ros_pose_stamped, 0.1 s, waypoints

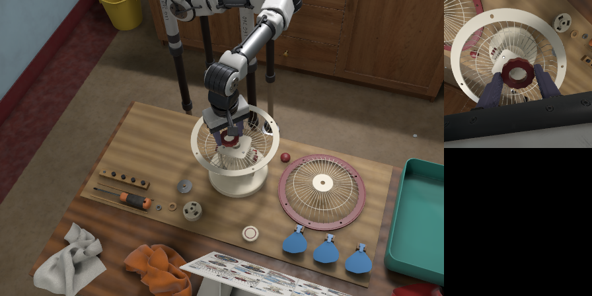R 657 295 258, 0 1 -100, 73 -69 0, 53. Base. Camera 1325 622 1297, -50 -26 -83, -35 93 -8
pose: {position: {x: 0.6570, y: 0.2955, z: 0.2576}, orientation: {x: -0.918, y: -0.397, z: -0.002, w: 0.003}}
gripper: {position: 0.0527}
base: {forward: 0.0000, left: 0.0000, turn_left: 0.000}

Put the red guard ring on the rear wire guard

pose: {position: {x: 0.6190, y: 0.2932, z: 0.2311}, orientation: {x: -0.888, y: -0.459, z: -0.002, w: 0.003}}
gripper: {position: 0.0427}
base: {forward: 0.0001, left: -0.0006, turn_left: 0.000}
